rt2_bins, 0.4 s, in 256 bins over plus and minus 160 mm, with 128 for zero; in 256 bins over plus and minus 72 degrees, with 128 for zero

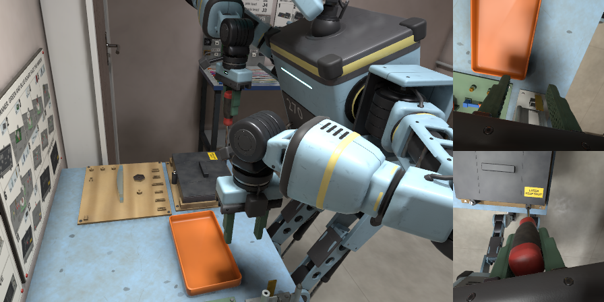R 299 -84 1046, -1 2 -100, 28 -96 -2, 29. L 392 321 960, 0 0 -100, -100 1 0, 50. Base. Camera 599 758 1399, -30 -82 -48, -95 29 9

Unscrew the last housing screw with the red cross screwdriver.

0 129 127 128 127 128 217 255 128 128 128 128 128 128 138 128 128 128
